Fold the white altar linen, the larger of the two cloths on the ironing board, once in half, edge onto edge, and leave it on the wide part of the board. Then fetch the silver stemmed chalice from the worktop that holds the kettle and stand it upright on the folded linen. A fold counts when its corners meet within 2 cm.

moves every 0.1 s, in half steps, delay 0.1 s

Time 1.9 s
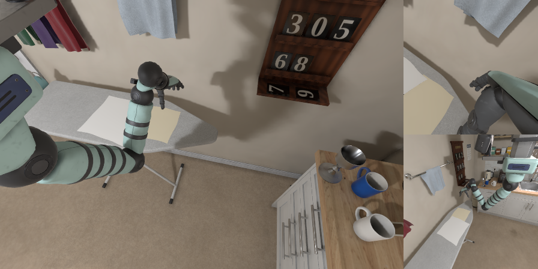C555 R463656404500600500522500598096t515488623i526605624m505606625r484606622l460602603e434670335

hold
B500504500
B498515500
B497529500
B496541500
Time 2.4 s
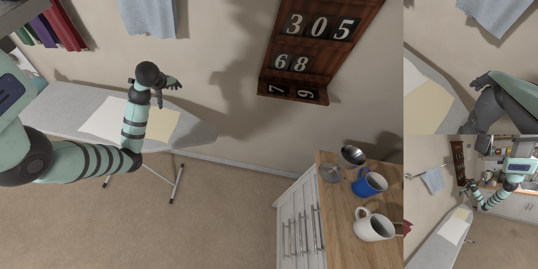C555 R457656404500600500522500598096t515488623i526605624m505606625r484606622l460602603e428670335

B495551500
B494557500
B493559499
B494557499
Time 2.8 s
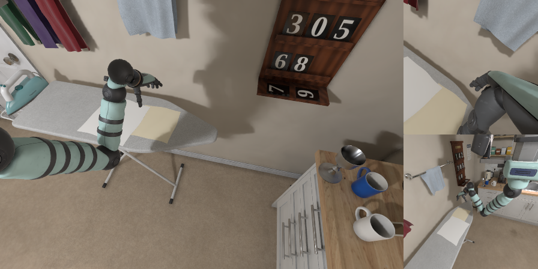C555 R433656407500600500522500598096t515488623i526605624m505606625r484606622l460602603e404670338

B495552500
B496543500
B496531500
B498517500
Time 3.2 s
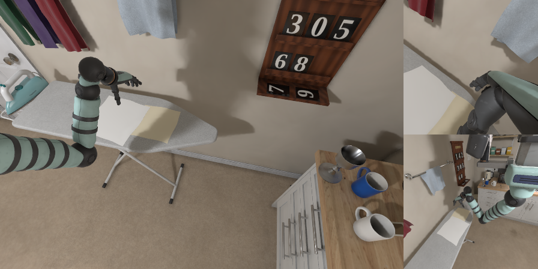C555 R414656409500600500522500598096t515488623i526605624m505606625r484606622l460602603e388670340

hold
hold
hold
hold
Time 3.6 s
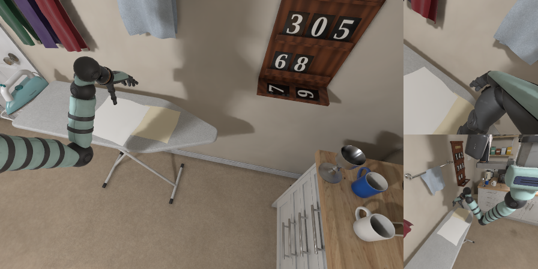C555 R412656409500600500522500598096t515488623i526605624m505606625r484606622l460602603e383670340

hold
R473516497503496501500t500501500i500499500m500499500r500499500l500499501
R443534494505492501500t500504501i500496501m500495500r500495500l501497502
R425550491506490503500t500508501i499492501m500492500r501492500l501494503
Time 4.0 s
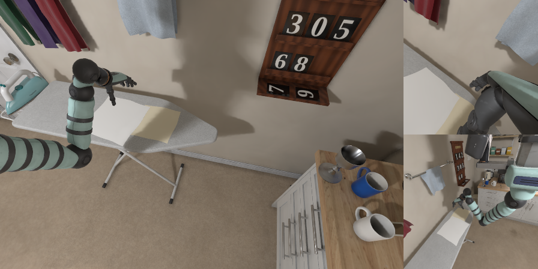C555 R406660409500600502519498598096t515489623i526604625m505605625r484605622l461601604e379673336

R422556493505488504500t500510501i499490501m500490500r501490500l502493504
R416560491502488503500t500511500i499489500m500489500r501490500l502492504
R417560493502488503500t500511500i499490500m500489500r501489500l502492503
R420562494499488503500t500505501i500499500m500499500r500495500l501496502
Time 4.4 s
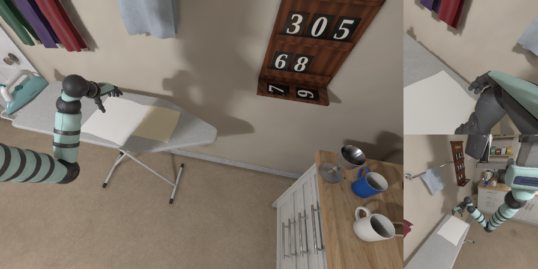C555 R390671408497600504512496599077t515501624i525592626m505593625r485593622l462593608e371677326

R423564494497486502500t500517500i499492500m500495500r500495500l501497501
R423566494495486503500t500502500i500498500m500498500r500499500
R423568494494488501500t500504500i500498500m500498500r500498500
R425568495495488499500t500494500i500501500m500498500l500499500
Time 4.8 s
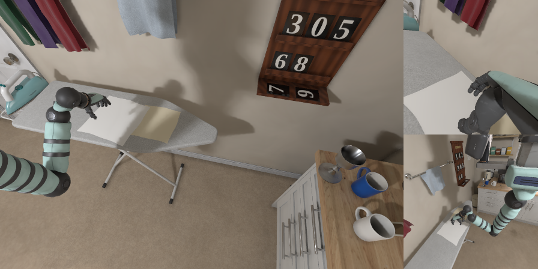C555 R371688406496600500500500600062t515510625i524586626m505588625r486588622l463588609e364681313

R429568493494486497500
R434562494494488497500
R442554497494490497500
R454544497495492496500
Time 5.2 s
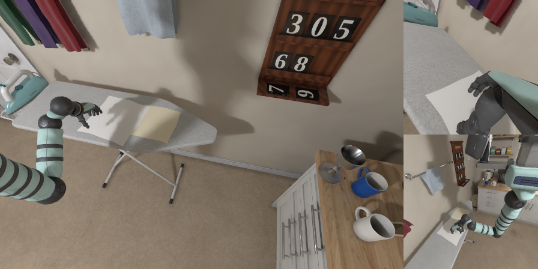C555 R358700405498600495492504600065t515507625i524587626m505587625r486587622l464587609e363681309

R464534498497492495500
R480520498
hold
hold
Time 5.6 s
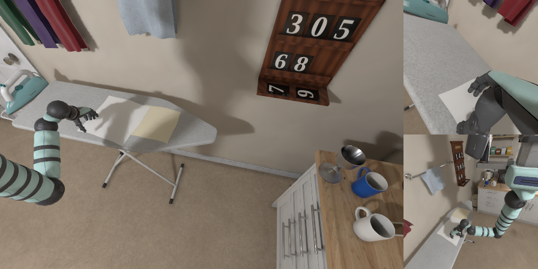C555 R352707405501600493488507599065t515507625i524587626m505587625r486587622l464587609e362681308

hold
R504504502500502500500
R506508503501504497500e505502488
R504510502e506502483
R502512496500504500500e504502484
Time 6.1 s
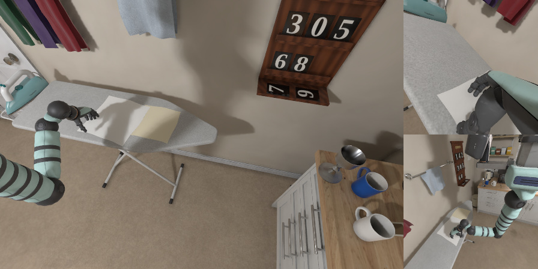C555 R353708405502600493490507599065t515507625i524587626m505587625r486587622l464587609e363681306

R496510498e505502481
R495514491499502503500e507502473
R494518490
R493522492
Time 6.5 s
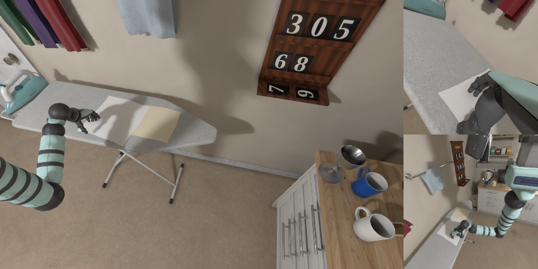C555 R352710404502600493491507599065t515507625i524587626m505587625r486587622l464587609e363682303

R494522497
R498514501
R500508500
hold
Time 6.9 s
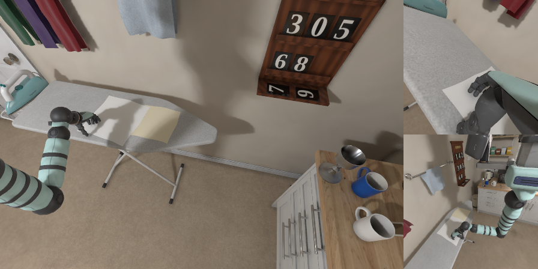C555 R351714404501600494492506599064t515507625i524586626m505586625r486587622l464587609e364682300

Rm500501500
hold
Ri500502499
R498506492m500502500
R490506483497496499500
